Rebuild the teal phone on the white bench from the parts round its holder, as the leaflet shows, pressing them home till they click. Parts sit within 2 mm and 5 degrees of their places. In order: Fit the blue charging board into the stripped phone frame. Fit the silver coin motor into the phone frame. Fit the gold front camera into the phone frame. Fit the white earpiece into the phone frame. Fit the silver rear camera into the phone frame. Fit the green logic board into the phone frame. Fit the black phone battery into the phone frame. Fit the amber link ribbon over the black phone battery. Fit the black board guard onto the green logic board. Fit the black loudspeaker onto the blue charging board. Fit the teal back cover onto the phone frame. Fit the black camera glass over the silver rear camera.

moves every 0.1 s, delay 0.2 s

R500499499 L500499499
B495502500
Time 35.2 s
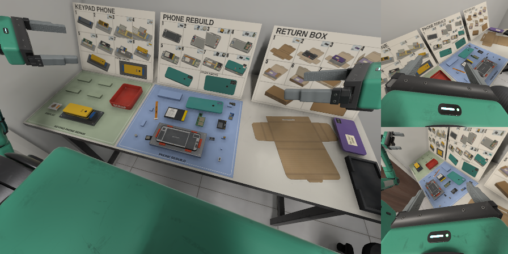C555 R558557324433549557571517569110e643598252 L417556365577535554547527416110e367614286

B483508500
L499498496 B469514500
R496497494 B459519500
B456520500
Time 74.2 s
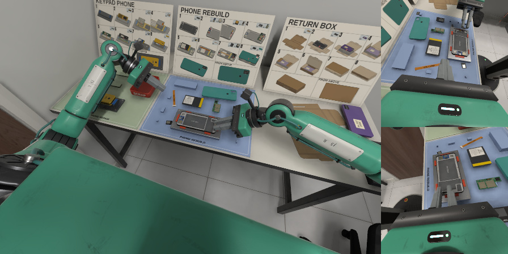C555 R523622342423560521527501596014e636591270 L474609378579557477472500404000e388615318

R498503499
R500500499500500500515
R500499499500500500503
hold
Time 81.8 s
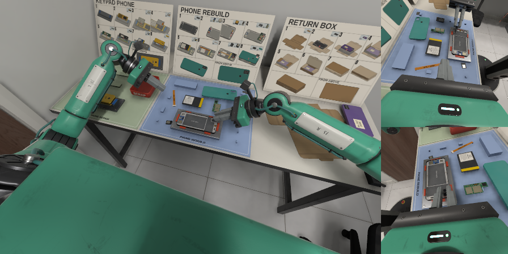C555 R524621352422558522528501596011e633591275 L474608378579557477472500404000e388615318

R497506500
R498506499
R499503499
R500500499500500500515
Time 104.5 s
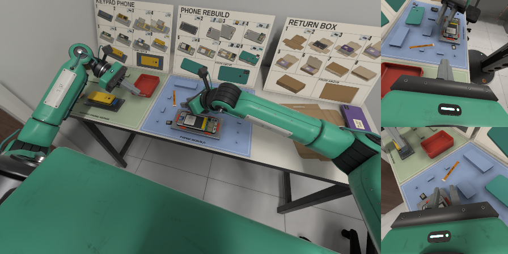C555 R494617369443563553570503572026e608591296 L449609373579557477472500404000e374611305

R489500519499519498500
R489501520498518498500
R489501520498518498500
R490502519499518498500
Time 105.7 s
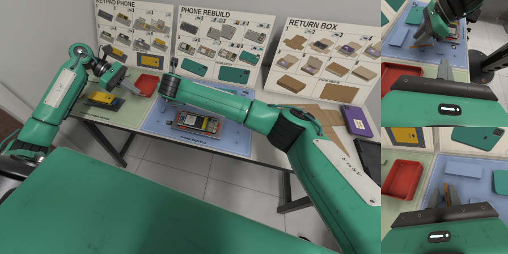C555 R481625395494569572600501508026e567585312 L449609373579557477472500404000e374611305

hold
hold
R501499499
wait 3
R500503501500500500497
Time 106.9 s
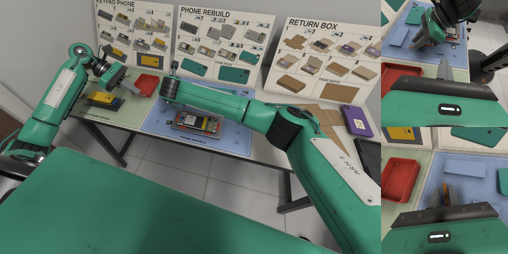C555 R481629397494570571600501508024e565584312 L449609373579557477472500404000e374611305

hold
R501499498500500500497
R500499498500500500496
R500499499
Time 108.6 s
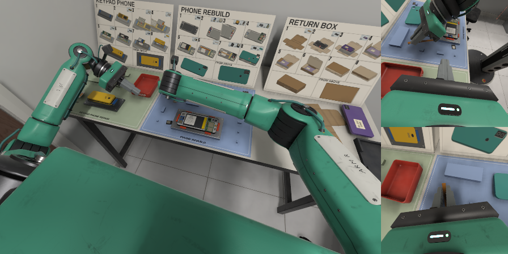C555 R481624397493571570599500510009e566581313 L449609373579557477472500404000e374611305

R509487480492484497500
R509489479492484498500
R510490478493483498500
R510492477495483498500
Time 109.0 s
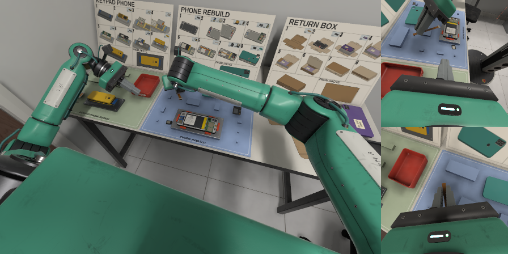C555 R484615389481579559595499532009e575576313 L449608373579557477472500404000e374611305

R510495476496482499500
R510496476497482499500
R511497477499482500500
R511498476500482500500
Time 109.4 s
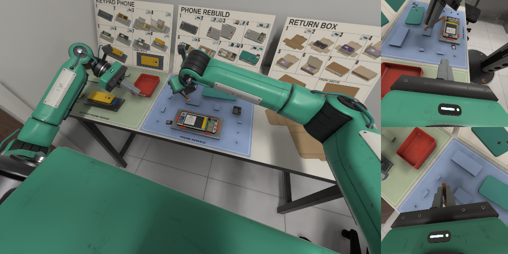C555 R488612380469583547584500555009e586574312 L449609373579557477472500404000e374611305

R511500476500482501500
R510501476501482502500
R510503476502482503500
R511504476502483505500
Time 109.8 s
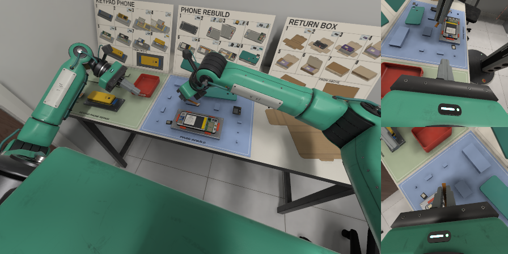C555 R493612370457582537566500575009e597575308 L449608373579557477472500404000e374611305

R511506477503483507500
R510508478503484507500
R509510479503484508500
R507512481504485508500
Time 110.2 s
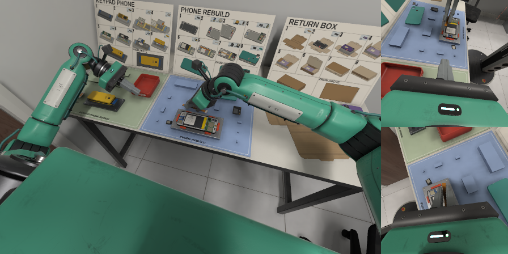C555 R497614360443577528545501589009e608580301 L449608373579557477472500404000e374611305

R502515488503490505500
R497514495501495502500
R496509498
hold
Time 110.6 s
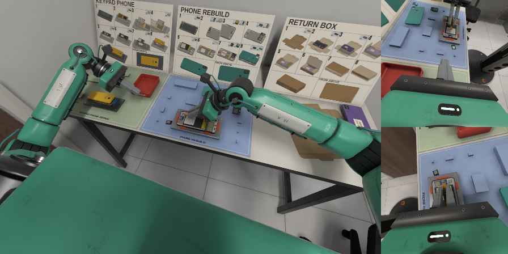C555 R498620354432570520528500596009e614588294 L449608373579557477472500404000e373611305

hold
hold
hold
R499502500
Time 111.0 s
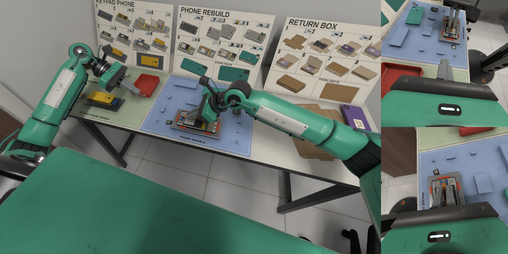C555 R498622354431570519527500596009e614590294 L449609373579557477472500404000e374611305

R497506500
R497507500499501499500
R497506500
hold
R500500499500500500503
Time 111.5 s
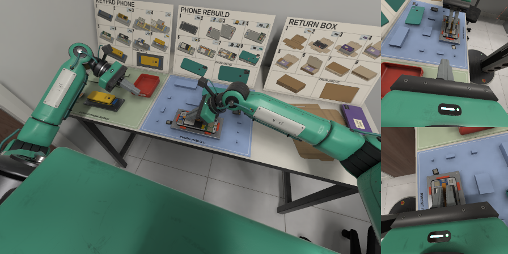C555 R497624354432571519528501596009e612590294 L449609373579557477472500404000e374611305

hold
hold
hold
R507498497
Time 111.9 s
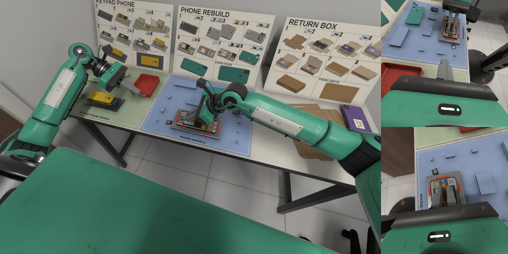C555 R496625355432571519528501596012e612591294 L449609373579557477472500404000e374611305

R513497495
R515495494
R514495494
R509497496
hold
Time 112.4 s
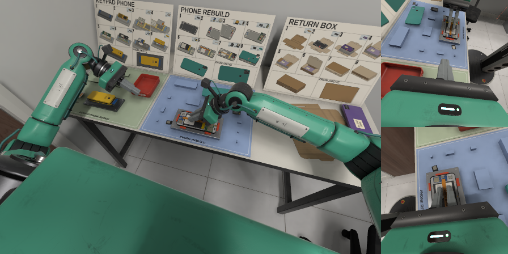C555 R500624353432571519528501596012e615590292 L449608373579557477472500404000e374611305

hold
R500499499500500500488
hold
hold
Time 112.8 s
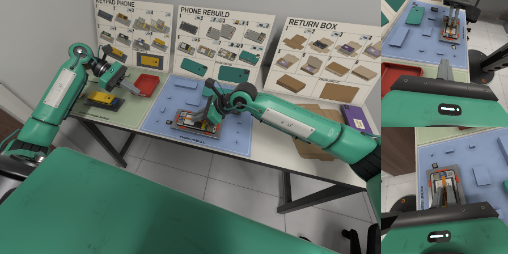C555 R503623353432571519528501596012e617590291 L449609373579557477472500404000e374611305

hold
hold
R501501499
R501504499
R501505498
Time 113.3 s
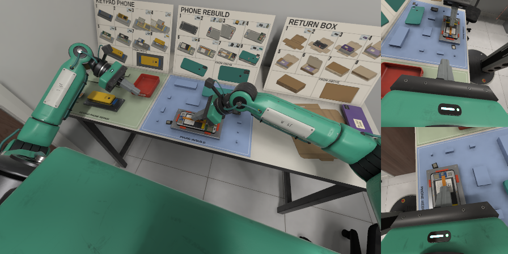C555 R503623353432571519528501596000e617590291 L449609373579557477472500404000e374611305

R500503498
hold
R500502498
hold
hold
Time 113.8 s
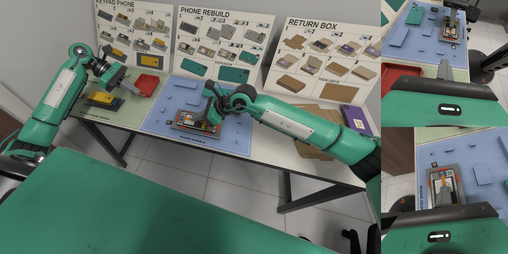C555 R503625353432571519528501596000e617591291 L449609373579557477472500404000e374611305

R501494499
R504486500500500500500
R518482504501500502500
R533484508501499503540
R544487511501499504540
R548491513501500505540
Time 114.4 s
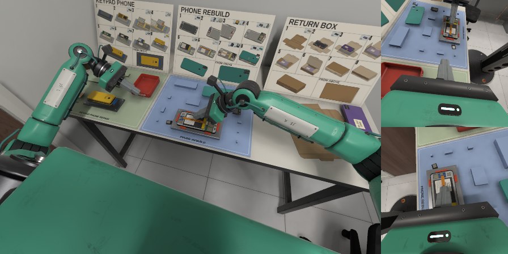C555 R506620353432570520528501596000e620589289 L449609373579557477472500404000e374611305

R550495513501500505527
R550498514502499505500
R549500514502499505500
R548503513501500505500
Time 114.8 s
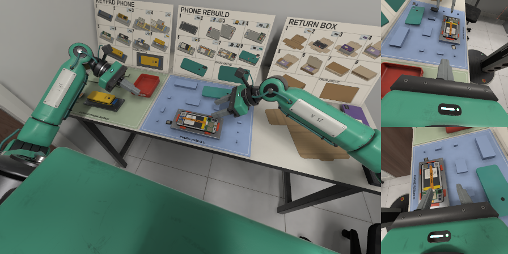C555 R526617359427565520528501596061e629589280 L449608373579557477472500404000e373611305

R545507512501500505500
R537511511501500504500
R519514508501500502500
R503515504
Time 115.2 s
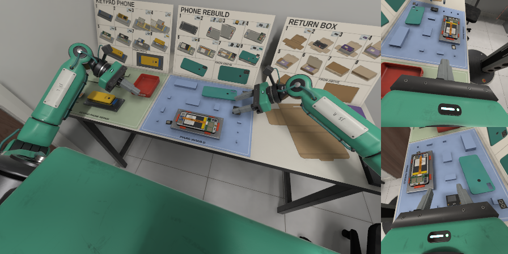C555 R544617365423560521527501596061e634592272 L449609373579557477472500404000e373611305

R497509501
R498502499500500500500
hold
hold
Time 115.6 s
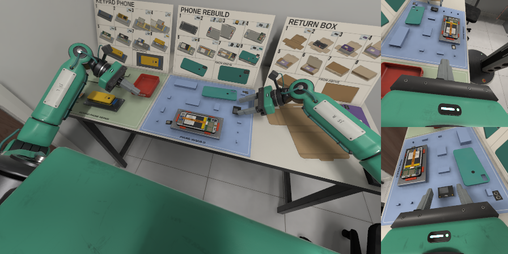C555 R550624368421557521527501596061e633595272 L449609373579557477472500404000e373611305

hold
R499503500500500500497
R497507500500500500496e497500503
R496508500
R496507500501500500497
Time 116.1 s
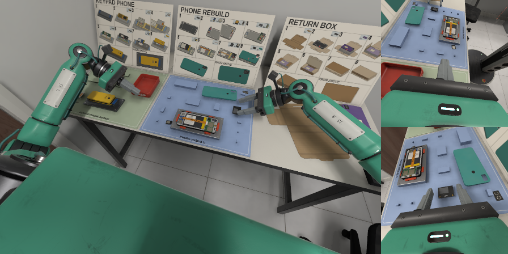C555 R550624368421557521526501596058e632595272 L449609373579557477472500404000e373611305

hold
R500501499500500500497
hold
R500499499500500500497
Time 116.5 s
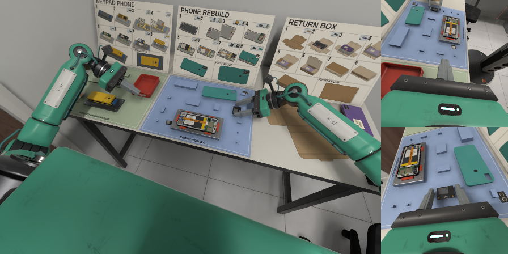C555 R548628368421557521526501596054e631596272 L449609373579557477472500404000e373611305

hold
R501499499500500500497
R501499499
R501499499500500500497
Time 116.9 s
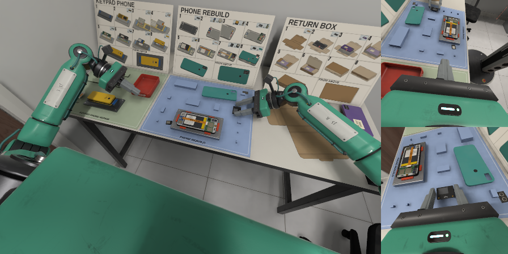C555 R548628369421557521526501596048e631596273 L449609373579557477472500404000e373611305

hold
hold
R500499499501500500496
R500499499501500500509
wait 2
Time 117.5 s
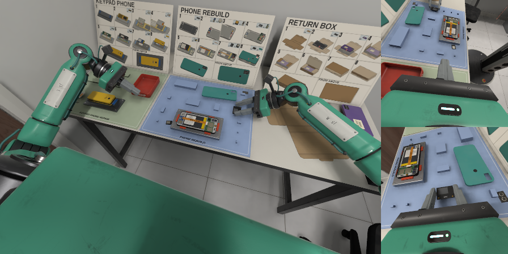C555 R548628369421557521526501596045e631596273 L449609373579557477472500404000e373611305

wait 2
R500492498
R499484497
R494477493
R487475486
R476479476
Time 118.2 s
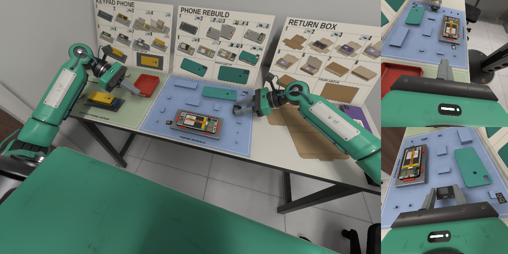C555 R548625368421557521526500596045e632595273 L449609373579557477472500404000e373611305

R467487468500501501500
R464493464
R464497464
R466502469
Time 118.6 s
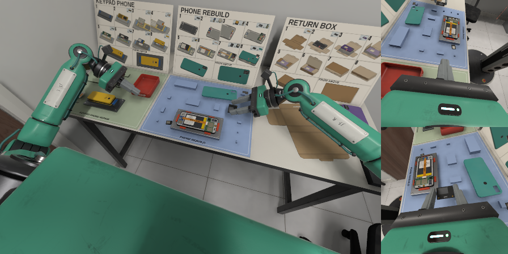C555 R538617359421557522527500596045e635592271 L449609373579557477472500404000e373611305

R471506475
R480511485
R489512495500500500500
R496507499
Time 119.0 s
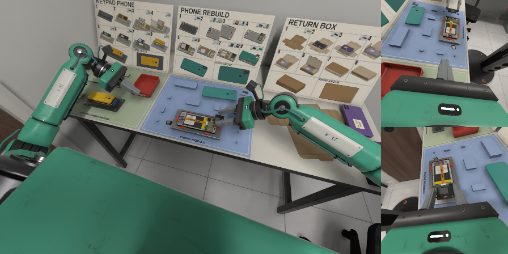C555 R524618346421557522527500596045e634594270 L449609373579557477472500404000e373611305

R499502499
hold
hold
hold
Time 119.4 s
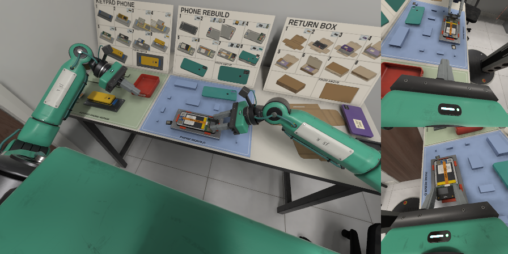C555 R521621345421557522527501596045e633596271 L449609373579557477472500404000e373611305

R499501499
R498504500
R497506500
R497506500
R498504499
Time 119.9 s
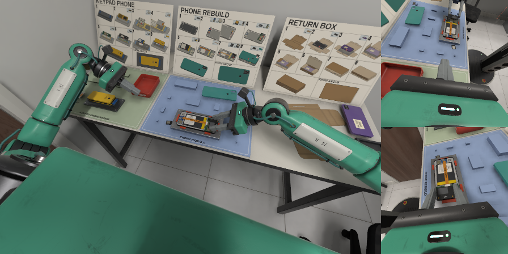C555 R520622345421557522527501596045e632596271 L449609373579557477472500404000e373611305

R500501499500500500515
R501499499500500500503
R502499501501501500497
hold
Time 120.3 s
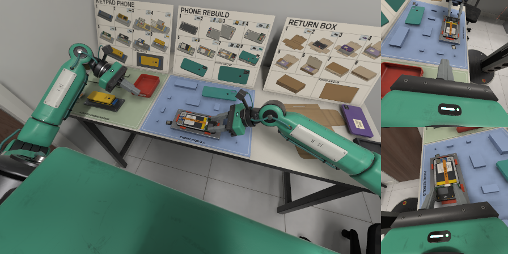C555 R519624345421557522527501596054e631598271 L449609373579557477472500404000e373611305

R500499499500500500500
R500499498500500500497
R500499498500500500500
hold
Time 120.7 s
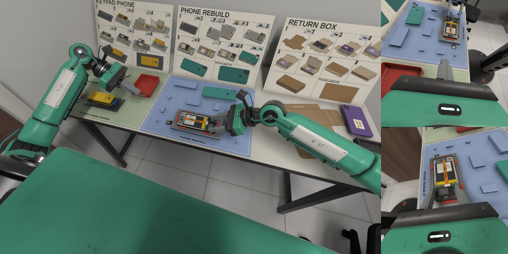C555 R519624346421557523528500596051e631598271 L449609373579557477472500404000e373611305

R501499499
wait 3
R501497499
R501495500
hold
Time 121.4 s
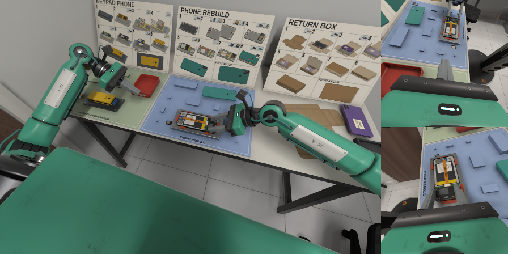C555 R519624346421557522528501596048e632598271 L449609373579557477472500404000e373611305

hold
R501499499500500500460
R501499499500500500460
R500499499500500500467
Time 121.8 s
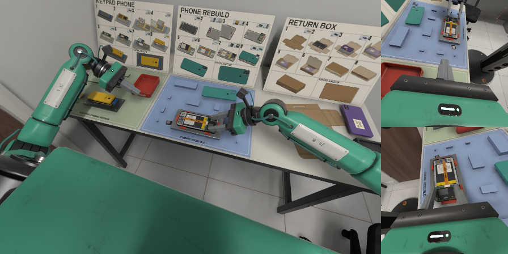C555 R519623346421557522528501596048e632597272 L449609373579557477472500404000e373611305

hold
hold
R501501499
R501503499
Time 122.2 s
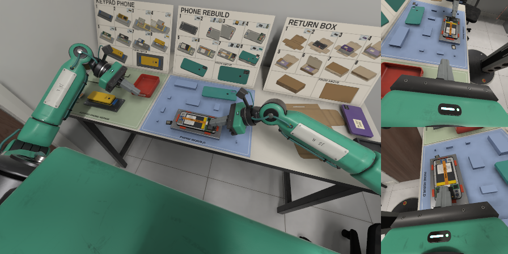C555 R519623346421557522528501596000e632597272 L449609373579557477472500404000e373611305

R501504498
R500503498
R500502499
hold
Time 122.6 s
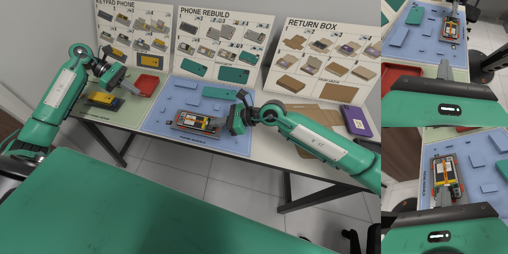C555 R519624346421557522528501596000e631598271 L449609373579557477472500404000e373611305

hold
hold
R500493499
R495485499500499499500
R479481503500497496500e488485526
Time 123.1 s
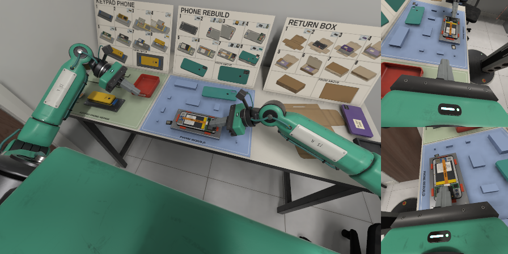C555 R519624346421557522528501596000e631598271 L449609373579557477472500404000e374611305

R463485505499495493535e474482541
R452490507498494491500
R448495508498493490500
R448500508498493490500
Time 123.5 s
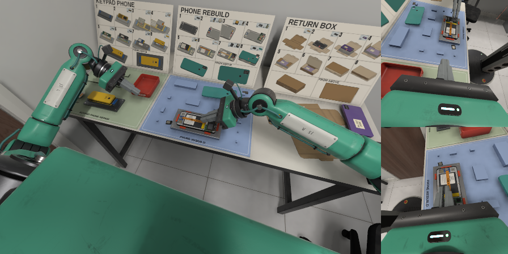C555 R508618348424563517522500597015e626592281 L449609373579557477472500404000e373611305

R449505508499493490500
R455510507499494492500
R464514505499496494500
R478516502500498497500
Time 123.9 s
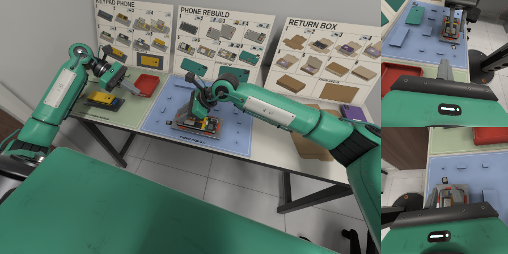C555 R486619352433574508512501599035e606586300 L449609373579557477472500404000e374611305

R489515500
R496509499
hold
hold
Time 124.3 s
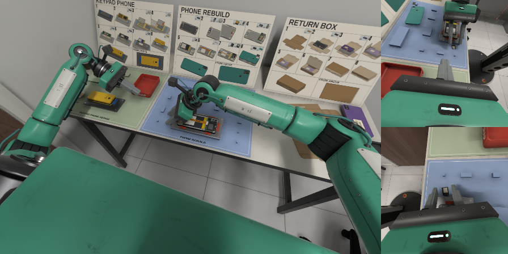C555 R477626353436576505509501600035e594587305 L449609373579557477472500404000e374611305

R501499499
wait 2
R499502499500500500497
R497506499500500500496
R495508499
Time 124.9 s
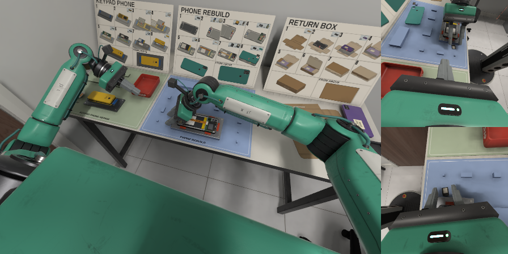C555 R477627353436576505509501600035e593588305 L449609373579557477472500404000e374611305

R496507499500500500497
R498504499
hold
hold
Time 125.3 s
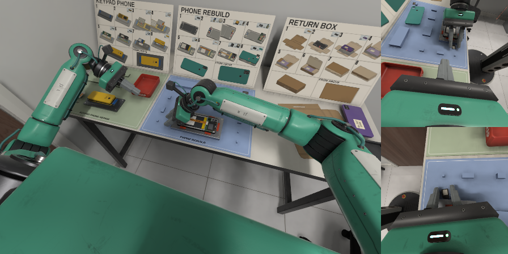C555 R475630354436576505509501600028e592589305 L449609373579557477472500404000e374611305

R501499499500500500497
R501499499500500500496
hold
R500499499500500500497
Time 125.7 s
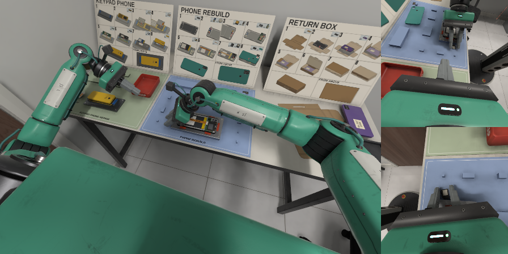C555 R475630354436576505509501600025e591589305 L449609373579557477472500404000e374611305

hold
R500499498500500500497
hold
R501499499500500500497
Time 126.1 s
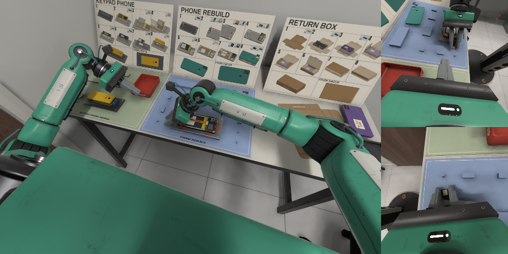C555 R475630354436577505509501600021e591589305 L449609373579557477472500404000e374611305

hold
hold
R500499499501500500496
R500499499501500500509
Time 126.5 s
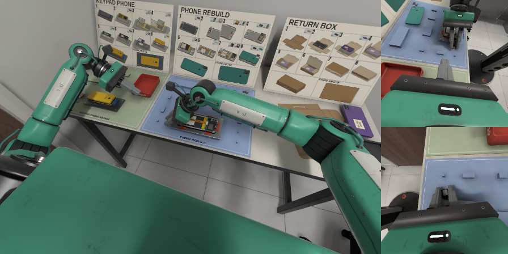C555 R475630354436577505509501600018e591589305 L449609373579557477472500404000e374611305

hold
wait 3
R501491498
R501482498
R501476499500503500500
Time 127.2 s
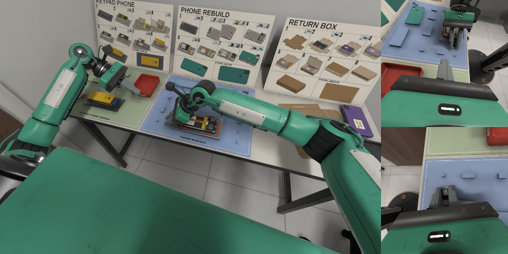C555 R475630354436577505509501600019e591589305 L449609373579557477472500404000e374611305

R502475499500507500500
R504482498500512500500
R505490498500516500500
R505496498500518501500
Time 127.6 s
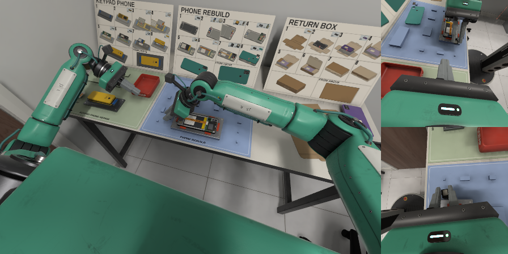C555 R476621354437577510516501599019e593585306 L449609373579557477472500404000e374611305

R505498498500518501500
R505499498500518500500
R505498498500519500500
R505498498501519500500
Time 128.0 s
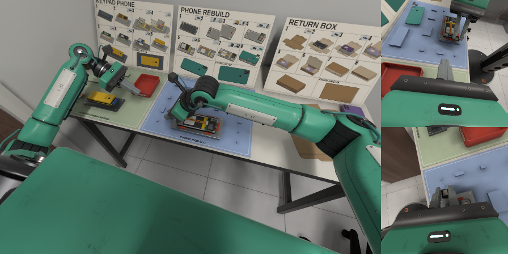C555 R478619353441576526542501591019e596583306 L449609373579557477472500404000e374611305

R506498498501519500500e497503500
R506498498500519500500e495503501
R506498498500519500500
R505498497500518500500
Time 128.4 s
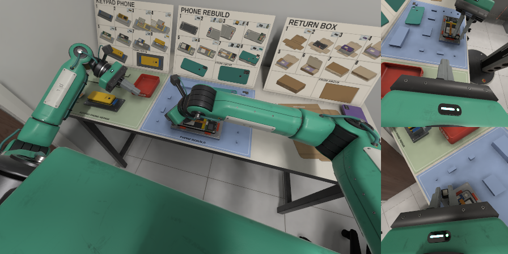C555 R480619353451576542565501576019e596585305 L449609373579557477472500404000e374611305

R506498498500518500500
R506498497500519500500
R506498497501519500500
R506498498501519500500
